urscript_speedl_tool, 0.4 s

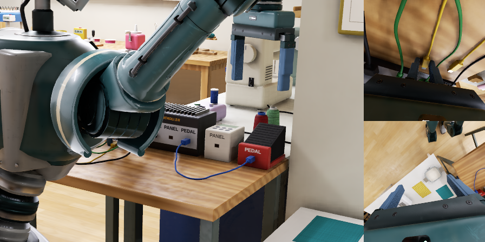R 143 168 1066, 0 100 0, -58 0 81, 110. L -183 482 1752, 10 94 32, -96 0 29, 25. Base. Camera 501, 1 23 97, 100 -3 0

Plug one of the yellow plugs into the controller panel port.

speedl(in_tool([0.000, 0.000, 0.000, 0.00, 0.00, 0.00]), a=5) # right
rq_move(0) # right
speedl(in_tool([0.000, 0.000, 0.001, -0.01, 0.00, -0.02]), a=5) # left
rq_move(252) # left
set_base([0.000, 0.000, 0.000])
